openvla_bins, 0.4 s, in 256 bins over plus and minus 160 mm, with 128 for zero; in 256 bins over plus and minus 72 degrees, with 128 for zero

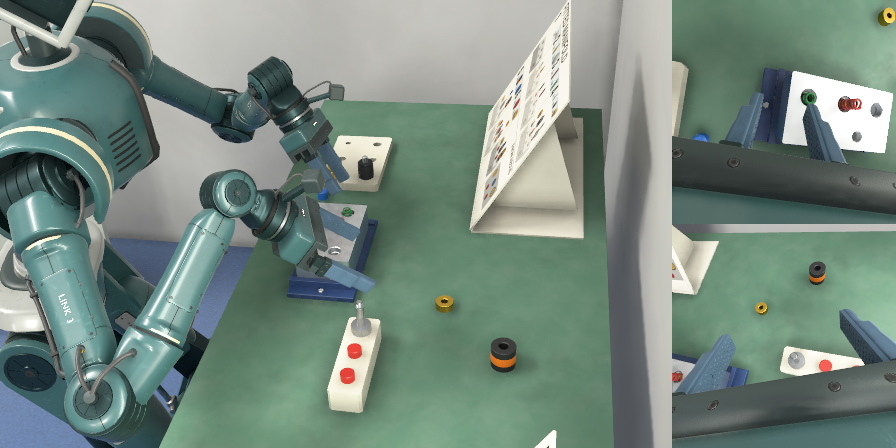R 29 46 1257, 81 40 43, 15 56 -81, 110. L 2 -75 1562, 54 80 26, -27 46 -85, 43. Base. Camera 1799, -8 -81 -58

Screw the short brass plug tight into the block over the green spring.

128 128 128 128 128 128 255 127 114 161 128 101 129 100 128 128 128
